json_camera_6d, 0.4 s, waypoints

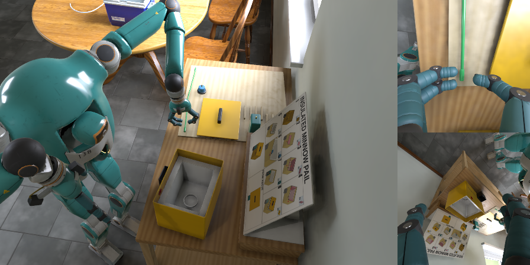R -261 154 805, 25 46 85, -60 -61 51, 126, tips 0 -75 146, 12 74 147, -12 74 147. L -60 -39 1439, 15 64 76, 99 -4 -16, 23, tips 0 23 130, 12 -17 130, -12 -18 130. Base. Camera 1942, 0 -64 -77
{"right": {"position": [-0.261, 0.154, 0.805], "rotation": [-0.758, 0.640, -0.129, -0.605, -0.614, 0.507], "gripper": 0.126, "thumb": [0.000, -0.075, 0.146], "index": [0.012, 0.074, 0.147], "middle": [-0.012, 0.074, 0.147]}, "left": {"position": [-0.060, -0.039, 1.439], "rotation": [0.070, -0.768, 0.636, 0.987, -0.039, -0.156], "gripper": 0.023, "thumb": [0.000, 0.023, 0.130], "index": [0.012, -0.017, 0.130], "middle": [-0.012, -0.018, 0.130]}, "base": [0.000, 0.000, 0.000]}

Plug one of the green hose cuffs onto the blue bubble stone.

{"right": {"position": [-0.261, 0.154, 0.805], "rotation": [-0.758, 0.640, -0.129, -0.605, -0.614, 0.507], "gripper": 0.126, "thumb": [0.000, -0.075, 0.146], "index": [0.012, 0.074, 0.147], "middle": [-0.012, 0.074, 0.147]}, "left": {"position": [-0.061, -0.028, 1.458], "rotation": [0.062, -0.768, 0.638, 0.984, -0.062, -0.169], "gripper": 0.013, "thumb": [0.000, 0.017, 0.129], "index": [0.012, -0.016, 0.131], "middle": [-0.012, -0.015, 0.130]}, "base": [0.000, 0.000, 0.000]}
